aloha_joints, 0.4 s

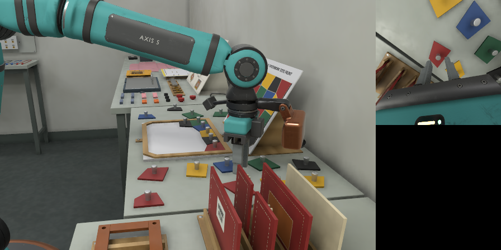R joints -6 10 97 0 73 21, 744 71 60, 0 0 -100, 26 97 0, 32. Camera 744 -624 383, -16 94 -31, 99 17 -1
[-0.104, 0.168, 1.689, -0.001, 1.277, 0.365, 0.29]

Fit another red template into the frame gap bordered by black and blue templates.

[-0.104, 0.181, 1.737, -0.001, 1.216, 0.365, 0.29]
